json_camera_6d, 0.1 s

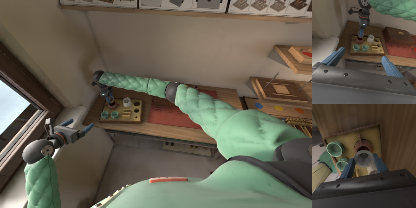R -356 -43 965, 1 61 79, 2 -79 61, 54. L -393 102 654, 19 -36 91, 98 18 -13, 110. Base. Head -13 52. Camera 868, 0 -61 -79
{"right": {"position": [-0.356, -0.043, 0.965], "rotation": [-1.000, -0.010, 0.016, 0.018, -0.790, 0.613], "gripper": 0.054}, "left": {"position": [-0.393, 0.102, 0.654], "rotation": [0.114, -0.916, -0.384, 0.975, 0.177, -0.132], "gripper": 0.110}, "base": [0.000, 0.000, 0.000], "head": [-0.226, 0.909]}

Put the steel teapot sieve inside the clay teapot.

{"right": {"position": [-0.357, -0.039, 0.971], "rotation": [-1.000, -0.012, 0.013, 0.017, -0.792, 0.611], "gripper": 0.051}, "left": {"position": [-0.392, 0.102, 0.654], "rotation": [0.115, -0.916, -0.384, 0.975, 0.177, -0.131], "gripper": 0.110}, "base": [0.000, 0.000, 0.000], "head": [-0.224, 0.908]}
